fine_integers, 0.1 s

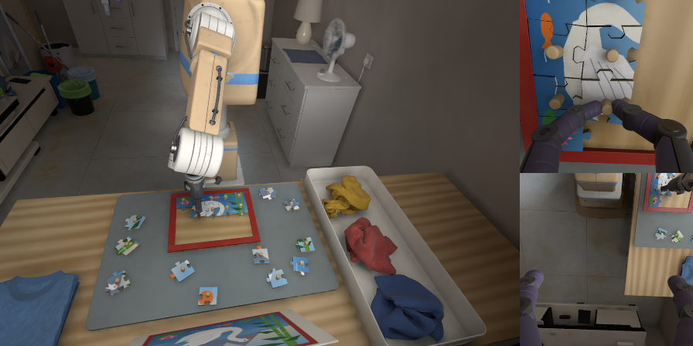R 279 54 616, 0 0 -100, 0 100 0, 126, tips 0 -74 146, 0 74 147. L 90 340 47, 0 3 -100, -13 99 3, 7, tips 0 12 146, 0 -11 146. Base. Camera 59 970 805, -21 -71 -68, -98 19 10
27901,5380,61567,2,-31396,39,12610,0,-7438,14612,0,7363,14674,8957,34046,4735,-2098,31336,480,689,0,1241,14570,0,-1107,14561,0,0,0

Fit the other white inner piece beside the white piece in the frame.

27907,5376,61570,1,-31407,21,12610,0,-7436,14613,0,7360,14675,8950,33946,4583,-2099,31333,467,0,0,498,14252,0,85,14064,-1,0,1
